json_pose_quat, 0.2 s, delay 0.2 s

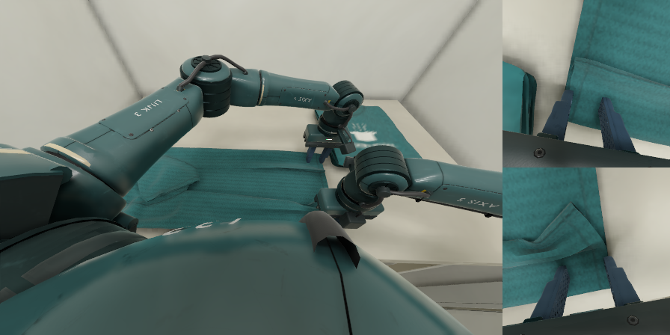R 310 -105 23, 0 0 -100, 31 -95 0, 43. L 509 -47 22, 0 1 -100, -31 95 1, 33. Base. Head 20 52. Camera 100 26 435, 58 21 -79, 34 -94 0
{"right": {"position": [0.310, -0.105, 0.023], "rotation": [0.001, 0.987, 0.159, 0.000], "gripper": 0.043}, "left": {"position": [0.509, -0.047, 0.022], "rotation": [0.001, -0.154, 0.988, 0.005], "gripper": 0.033}, "base": [0.000, 0.000, 0.000], "head": [0.349, 0.907]}

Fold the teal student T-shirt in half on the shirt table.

{"right": {"position": [0.310, -0.105, 0.022]}, "left": {"position": [0.509, -0.047, 0.021], "rotation": [0.000, -0.154, 0.988, 0.005], "gripper": 0.042}, "head": [0.347, 0.906]}
